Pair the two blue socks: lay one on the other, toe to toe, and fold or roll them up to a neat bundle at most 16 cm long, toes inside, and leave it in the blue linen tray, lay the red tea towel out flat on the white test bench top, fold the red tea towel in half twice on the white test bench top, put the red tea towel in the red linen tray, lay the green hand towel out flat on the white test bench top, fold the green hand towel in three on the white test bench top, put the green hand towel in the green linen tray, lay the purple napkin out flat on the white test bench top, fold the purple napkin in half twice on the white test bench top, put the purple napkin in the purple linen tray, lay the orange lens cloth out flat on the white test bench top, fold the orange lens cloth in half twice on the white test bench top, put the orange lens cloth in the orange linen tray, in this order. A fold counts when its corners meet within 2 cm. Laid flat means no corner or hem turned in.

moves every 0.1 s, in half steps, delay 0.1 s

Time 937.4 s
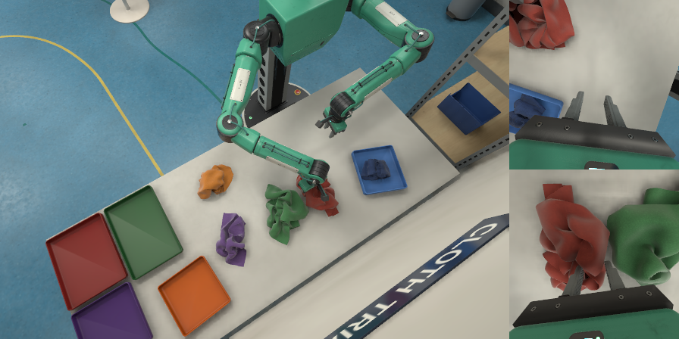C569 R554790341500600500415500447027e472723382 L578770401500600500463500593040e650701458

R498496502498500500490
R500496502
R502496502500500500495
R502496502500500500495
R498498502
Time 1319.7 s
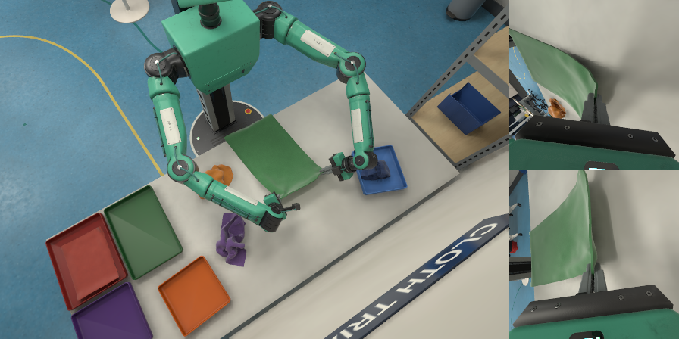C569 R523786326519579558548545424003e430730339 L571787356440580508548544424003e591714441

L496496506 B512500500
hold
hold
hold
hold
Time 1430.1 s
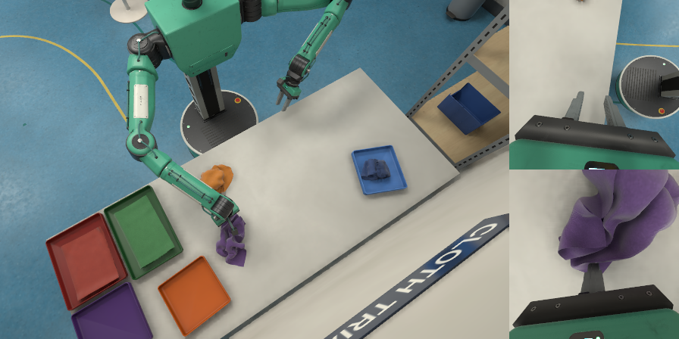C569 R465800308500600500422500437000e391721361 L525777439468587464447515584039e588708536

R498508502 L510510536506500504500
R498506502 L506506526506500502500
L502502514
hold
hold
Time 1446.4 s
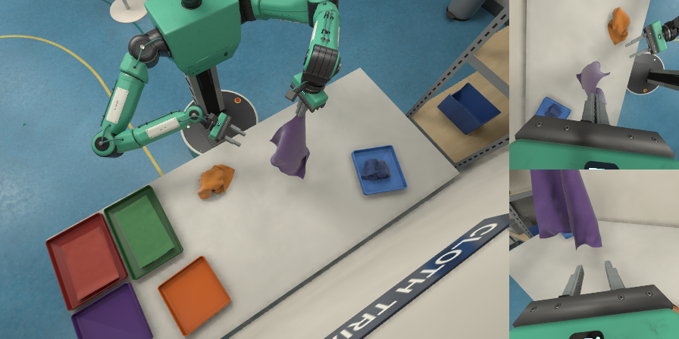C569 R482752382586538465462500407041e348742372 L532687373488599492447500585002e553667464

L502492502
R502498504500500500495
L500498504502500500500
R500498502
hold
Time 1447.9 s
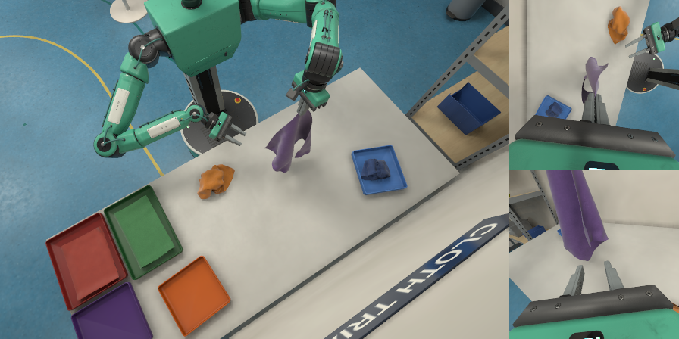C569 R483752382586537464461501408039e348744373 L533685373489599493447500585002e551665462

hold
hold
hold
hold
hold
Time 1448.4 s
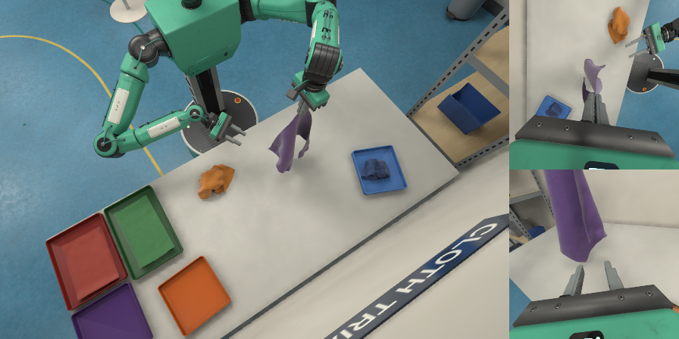C569 R483752382586537464461501408039e348744373 L533685373489599493447500585002e551665462

hold
hold
hold
hold
hold
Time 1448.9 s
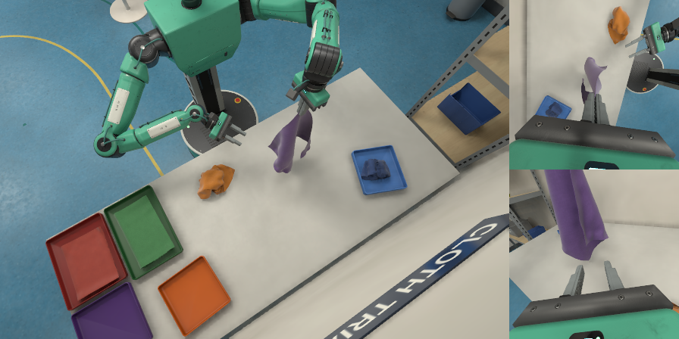C569 R483752382586537464461501408039e348744373 L533685373489599493447500585002e551665462

hold
hold
hold
hold
hold
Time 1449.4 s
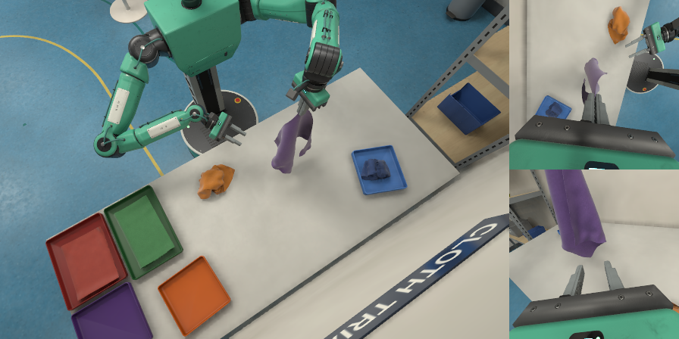C569 R483752382586537464461501408039e348744373 L533685373489599493447500585002e551665462

hold
hold
hold
hold
hold
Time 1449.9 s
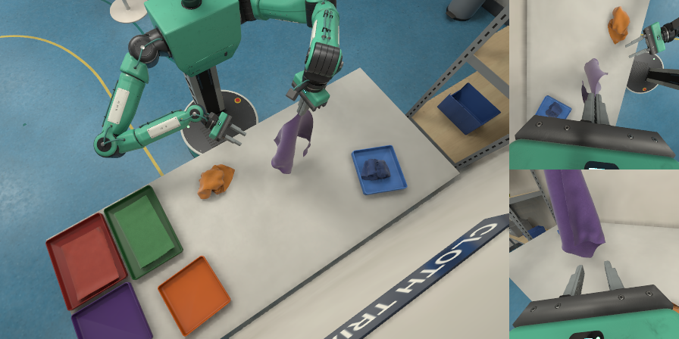C569 R483752382586537464461501408039e348744373 L533685373489599493447500585002e551665462

hold
hold
hold
hold
hold
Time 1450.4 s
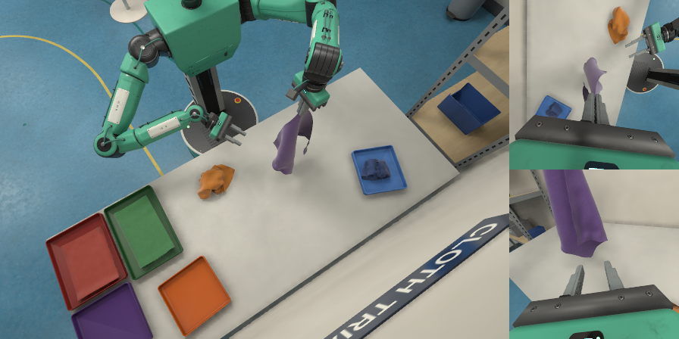C569 R483752382586537464461501408039e348744373 L533685373489599493447500585002e551665462

hold
hold
hold
hold
hold
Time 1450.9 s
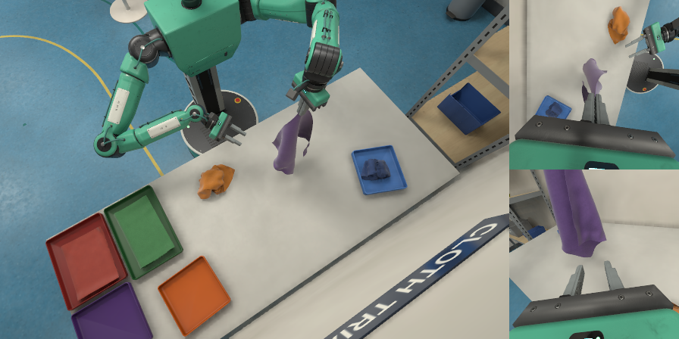C569 R483752382586537464461501408039e348744373 L533685373489599493447500585002e551665462

hold
hold
hold
hold
hold
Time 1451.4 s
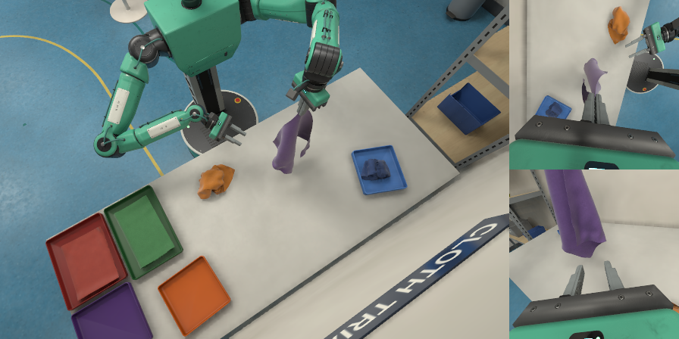C569 R483752382586537464461501408039e348744373 L533685373489599493447500585002e551665462

hold
hold
hold
hold
hold
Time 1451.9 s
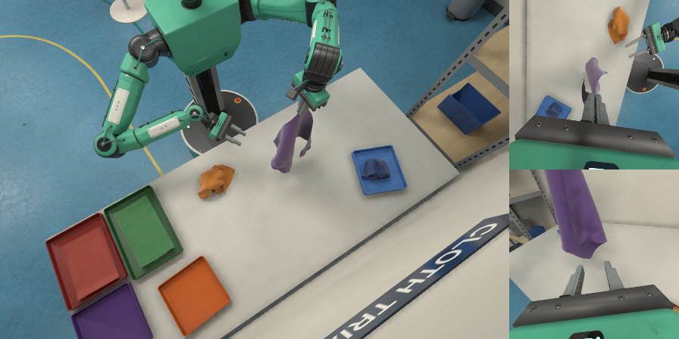C569 R483752382586537464461501408039e348744373 L533685373489599493447500585002e551665462

hold
hold
hold
hold
hold
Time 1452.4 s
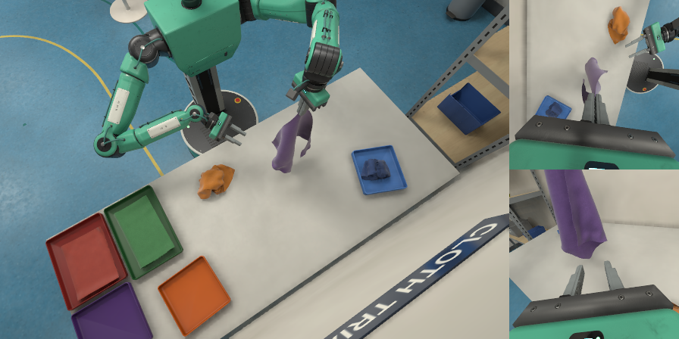C569 R483752382586537464461501408039e348744373 L533685373489599493447500585002e551665462

hold
hold
hold
hold
hold
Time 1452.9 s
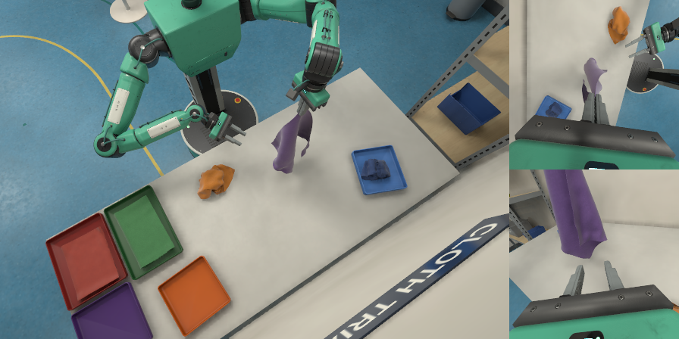C569 R483752382586537464461501408039e348744373 L533685373489599493447500585002e551665462

hold
hold
hold
hold
hold
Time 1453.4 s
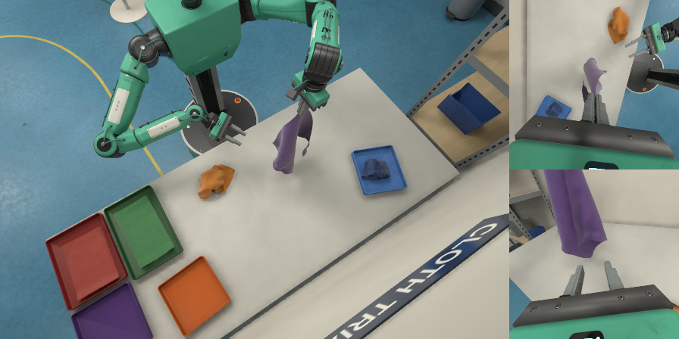C569 R483752382586537464461501408039e348744373 L533685373489599493447500585002e551665462

hold
hold
hold
hold
hold
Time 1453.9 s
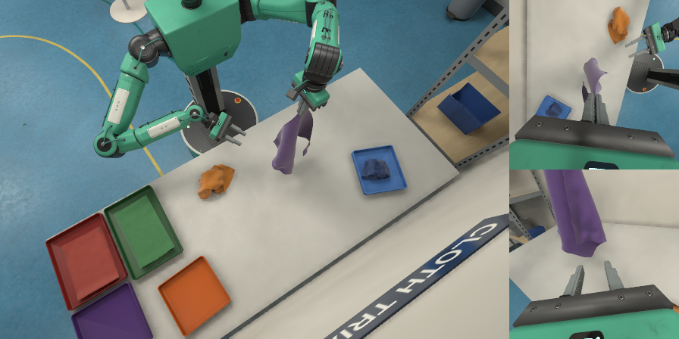C569 R483752382586537464461501408039e348744373 L533685373489599493447500585002e551665462

hold
hold
hold
hold
hold
R508500506496504498500
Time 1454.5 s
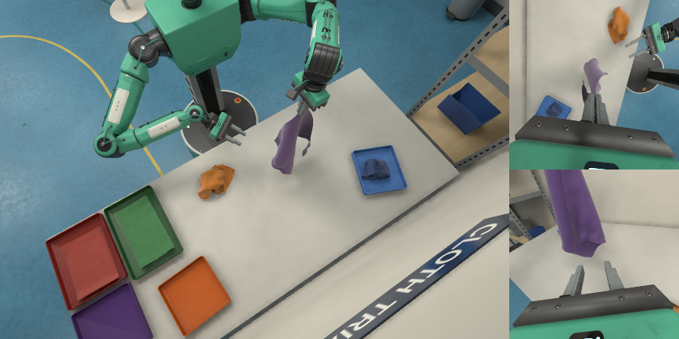C569 R483752382586537464461501408039e348744373 L533685373489599493447500585002e551665462

R518502510494510494500
R532504516492518488500
R540504520490522484500
R544504522488524482500
R544504520488526482503e586576528
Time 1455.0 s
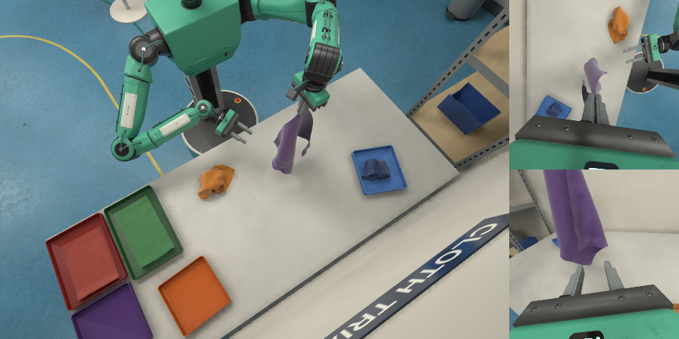C569 R491754386582525449447499415039e364760376 L533685373489599493447500585002e551665462

R542504520488526482500e584568532
R542504518488526482495e582564536
R542506514486526484500e580558538
R544504508486524484500e578546538
R546504504486524486500e578538536
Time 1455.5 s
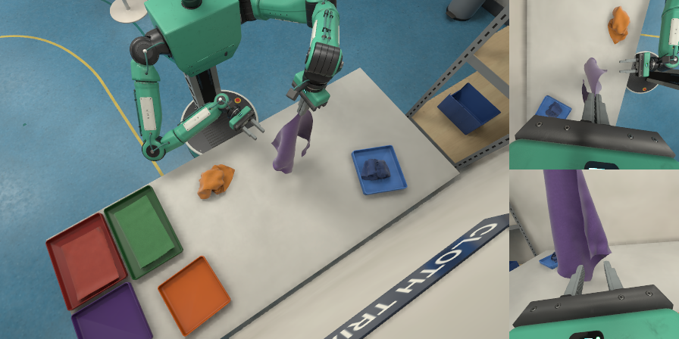C569 R501755389571507430430499428037e382774383 L533685373489599493447500585002e551665462

R544504504486524486500e576530536
R536504504488520490500 L498498502
R524502504490514492500
R512500502494508496503
hold
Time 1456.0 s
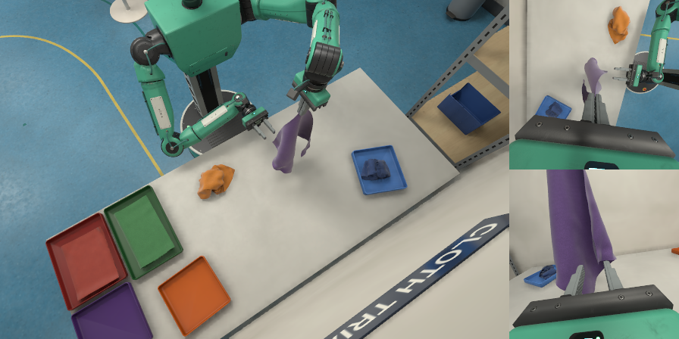C569 R511756389558493419418500442039e400781392 L533685373489599493447500585002e551665462

hold
R498498502502500500496
hold
R498498502500500500500
R498498500
hold
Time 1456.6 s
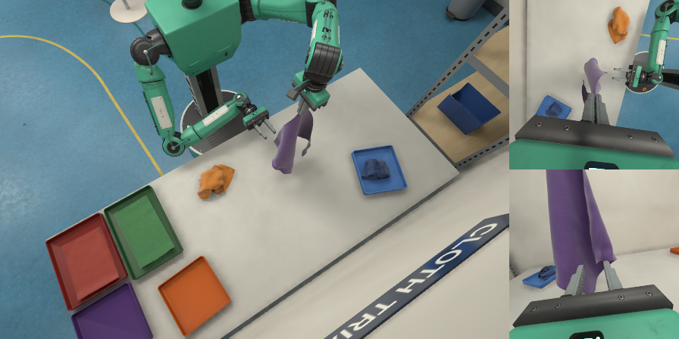C569 R511756389558493418418500442036e400781392 L533685373489599493447500585002e551665462

hold
hold
hold
hold
R496498500
hold
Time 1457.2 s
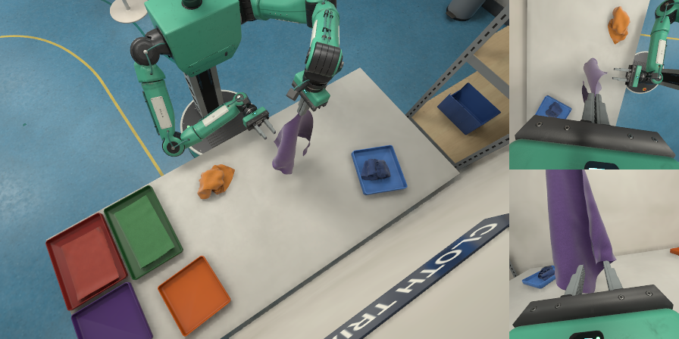C569 R511756389558493418418500442036e400781392 L533685373489599493447500585002e551665462

R498498502
hold
hold
R502498496
R506500490500500500503
R510500482
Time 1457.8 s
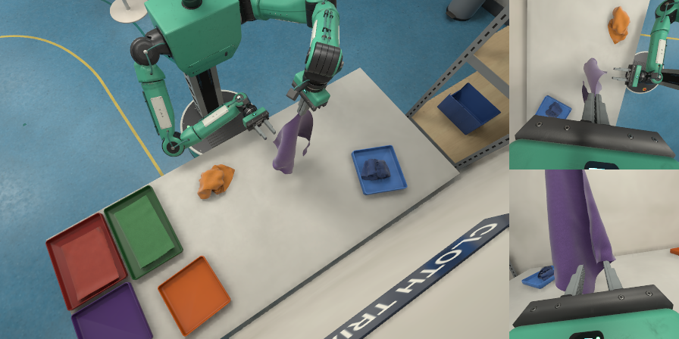C569 R512757388558493418418500442038e400781392 L533685373489599493447500585002e551665462

R514502478500500500496
R516502476e504488490
R514502476e504486488
R514502474
R514502476
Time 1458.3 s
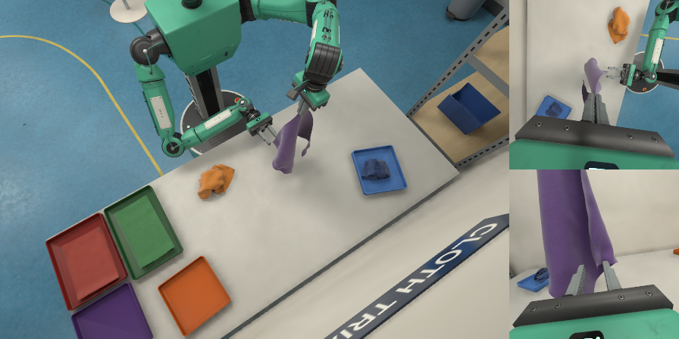C569 R515757382557493418418500442034e401779391 L533685373489599493447500585002e551665462

R510500480
R508498488500500500503
R504498494
R500498500500500500496
hold
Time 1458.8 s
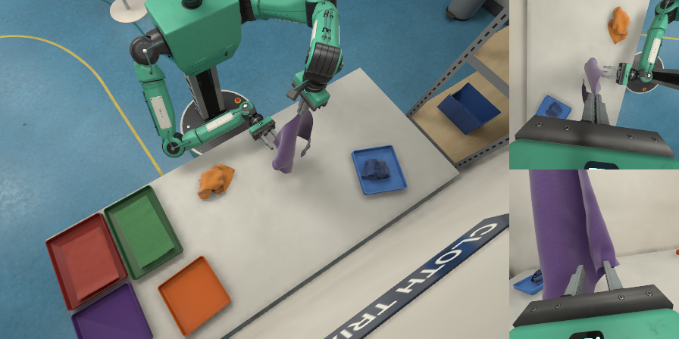C569 R518758378557493418418500443035e402778390 L533685373489599493447500585002e551665462

hold
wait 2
R498500500500500500491
R498500500500500500483
R498498502
R498494502498500500493
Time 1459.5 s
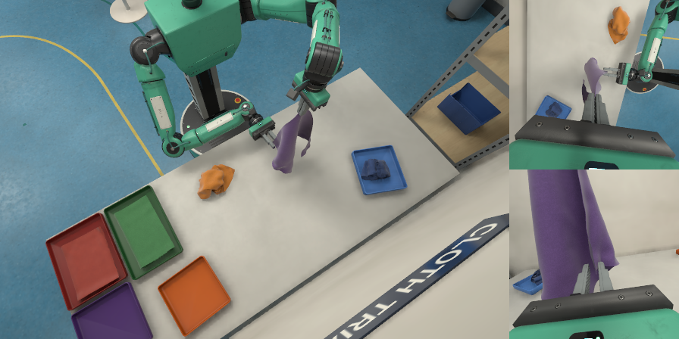C569 R518758378557493418418500442016e401778390 L533685373489599493447500585002e551665462

R500498502
R500502502500500500492
R498500502
R498494502
R498496502
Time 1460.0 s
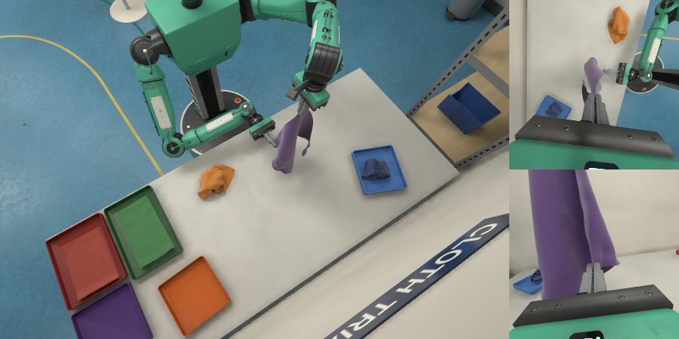C569 R518758378557493418418500442002e401778390 L533685373489599493447500585002e551665462

R498500502
R498500502
R500496502
hold
R498498502
